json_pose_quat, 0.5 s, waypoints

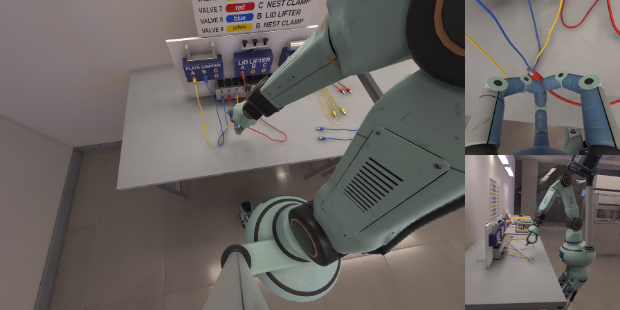R 384 127 120, 36 22 -91, -57 -72 -40, 2, tips 0 -6 130, 10 3 132, -10 3 132. Base. Head -9 68. Camera 28 201 661, 37 -6 -93, -16 -99 0
{"arm": {"position": [0.384, 0.127, 0.120], "rotation": [0.171, -0.917, 0.336, -0.133], "gripper": 0.002, "thumb": [0.000, -0.006, 0.130], "index": [0.010, 0.003, 0.132], "middle": [-0.010, 0.003, 0.132]}, "base": [0.000, 0.000, 0.000], "head": [-0.160, 1.189]}

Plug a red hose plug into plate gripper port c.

{"arm": {"position": [0.411, 0.129, 0.133], "rotation": [0.177, -0.869, 0.422, -0.187], "gripper": 0.000, "thumb": [0.000, -0.001, 0.127], "index": [-0.003, -0.001, 0.123], "middle": [0.003, -0.002, 0.123]}}
